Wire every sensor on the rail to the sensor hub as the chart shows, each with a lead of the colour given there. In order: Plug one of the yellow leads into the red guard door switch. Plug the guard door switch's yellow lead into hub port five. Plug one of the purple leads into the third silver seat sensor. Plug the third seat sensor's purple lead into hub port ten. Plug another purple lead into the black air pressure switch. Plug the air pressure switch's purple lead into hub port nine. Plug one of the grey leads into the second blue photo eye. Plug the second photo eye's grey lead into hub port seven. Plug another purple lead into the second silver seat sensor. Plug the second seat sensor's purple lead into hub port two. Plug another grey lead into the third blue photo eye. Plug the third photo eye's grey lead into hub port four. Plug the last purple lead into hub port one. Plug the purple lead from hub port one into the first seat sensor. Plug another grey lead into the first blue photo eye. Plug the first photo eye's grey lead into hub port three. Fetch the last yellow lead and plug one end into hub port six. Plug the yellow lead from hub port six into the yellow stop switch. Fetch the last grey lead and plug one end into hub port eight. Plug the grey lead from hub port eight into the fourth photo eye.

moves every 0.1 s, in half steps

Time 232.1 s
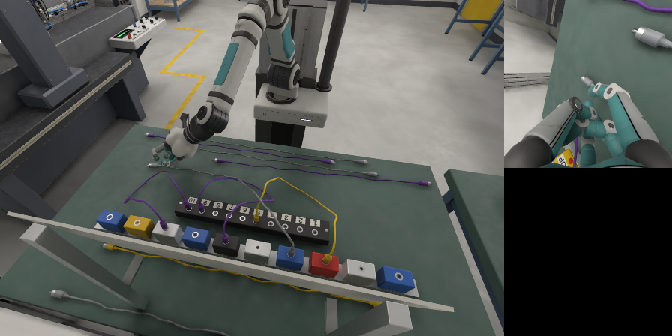C549 R425642386426567504551560438025t500523610i514495647m484482582r492511647l477492646e512545458

hold
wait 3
R501500502
hold
hold
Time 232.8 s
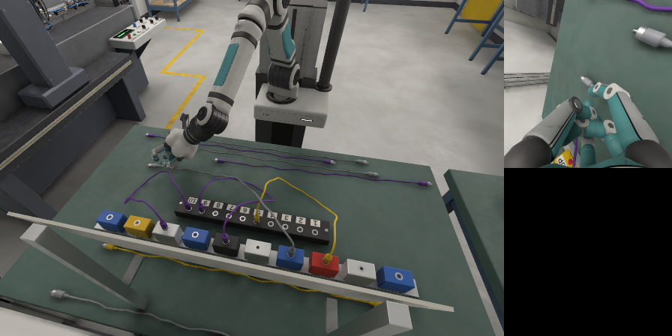C549 R425643386426567504551560438025t500523610i514495647m484482582r492511647l477492646e512545458

R501498502
hold
R498500501
R485506501
R472514504498502501500
R470528505500502500500
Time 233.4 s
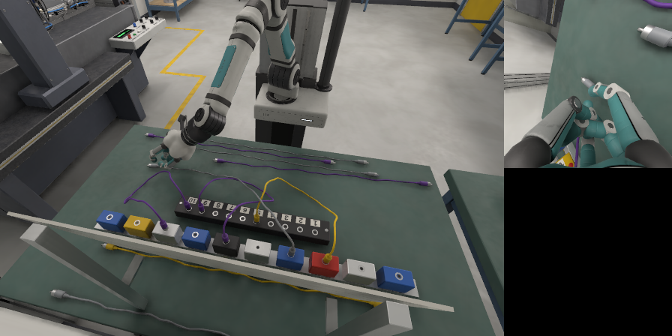C549 R422644386426567504551560438025t500523610i514495647m484482581r492511647l477492646e511546457

R476536505502500499500
R486532503
R496524501
R501512502
